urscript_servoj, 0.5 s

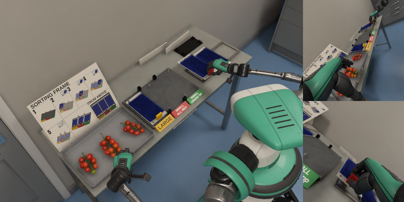R joints -16 80 16 121 32 -29 49, 548 -352 954, 50 3 -87, 86 11 50, 8, tips 16 36 122, 21 60 125, 4 59 124, -12 59 121, -28 56 109. L joints 78 113 -61 111 136 -65 -50, 382 419 1065, 12 -12 -98, -69 70 -17, 96, tips 15 12 123, 21 -106 124, 4 -106 125, -13 -107 122, -28 -104 102. Torso joints 230. Base. Camera -116 697 2189, 48 -41 -78, -70 -72 -5
servoj([-0.2853, 1.4008, 0.2715, 2.1066, 0.5634, -0.5098, 0.8542]) # right
rq_move(233) # right
set_thumb([0.016, 0.036, 0.122]) # right
set_index([0.021, 0.060, 0.125]) # right
set_middle([0.004, 0.059, 0.124]) # right
set_ring([-0.012, 0.059, 0.121]) # right
set_little([-0.028, 0.056, 0.109]) # right
servoj([1.3657, 1.9665, -1.0568, 1.9287, 2.3681, -1.1328, -0.8793]) # left
rq_move(0) # left
set_thumb([0.015, 0.012, 0.123]) # left
set_index([0.021, -0.106, 0.124]) # left
set_middle([0.004, -0.106, 0.125]) # left
set_ring([-0.013, -0.107, 0.122]) # left
set_little([-0.028, -0.104, 0.102]) # left
set_torso([0.230])
set_base([0.000, 0.000, 0.0000])

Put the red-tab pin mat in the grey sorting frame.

servoj([-0.0396, 1.4415, 0.0146, 2.1367, 0.4705, -0.5544, 0.9829]) # right
rq_move(255) # right
set_thumb([0.016, 0.057, 0.113]) # right
set_index([0.020, 0.042, 0.118]) # right
set_middle([0.004, 0.051, 0.121]) # right
set_ring([-0.012, 0.056, 0.120]) # right
servoj([1.3655, 1.9668, -1.0596, 1.9278, 2.3688, -1.1318, -0.8821]) # left
set_base([0.000, 0.000, -0.0001])
